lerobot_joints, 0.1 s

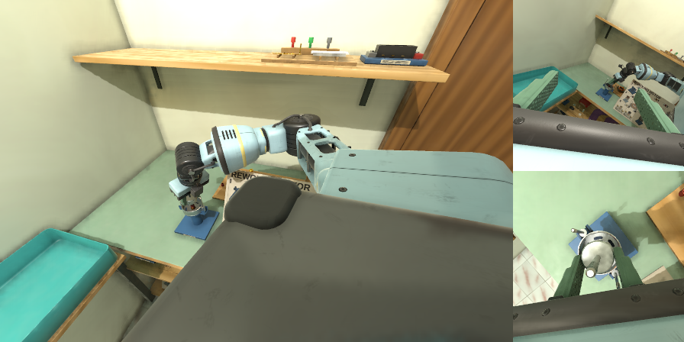R joints 88 62 -86 107 -117 72 61, 505 -354 152, 33 -7 -94, -21 -98 0, 43. L joints 3 43 65 137 -56 75 -7, 274 349 470, 62 -78 -7, -75 -62 21, 110. Torso joints 495. Base. Head -61 39. Camera 86 -75 631, 38 -68 -63, -87 -49 0
{"right_j1.pos": 87.9, "right_j2.pos": 62.4, "right_j3.pos": -86.2, "right_j4.pos": 106.9, "right_j5.pos": -117.0, "right_j6.pos": 72.3, "right_j7.pos": 60.8, "right_grip.pos": 39, "left_j1.pos": 3.4, "left_j2.pos": 42.8, "left_j3.pos": 64.9, "left_j4.pos": 137.4, "left_j5.pos": -55.7, "left_j6.pos": 75.1, "left_j7.pos": -6.8, "left_grip.pos": 100, "t1.pos": 494.8, "forward.pos": 0.0, "left.pos": 0.0, "turn_left.pos": 0.0, "pan.pos": -60.9, "tilt.pos": 38.7}

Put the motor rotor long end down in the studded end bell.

{"right_j1.pos": 87.2, "right_j2.pos": 62.0, "right_j3.pos": -88.5, "right_j4.pos": 106.2, "right_j5.pos": -118.3, "right_j6.pos": 69.9, "right_j7.pos": 61.8, "right_grip.pos": 30, "left_j1.pos": 3.2, "left_j2.pos": 42.5, "left_j3.pos": 64.7, "left_j4.pos": 137.3, "left_j5.pos": -55.8, "left_j6.pos": 75.3, "left_j7.pos": -7.0, "left_grip.pos": 100, "t1.pos": 496.0, "forward.pos": -0.2, "left.pos": -0.1, "turn_left.pos": 0.0, "pan.pos": -60.9, "tilt.pos": 38.7}
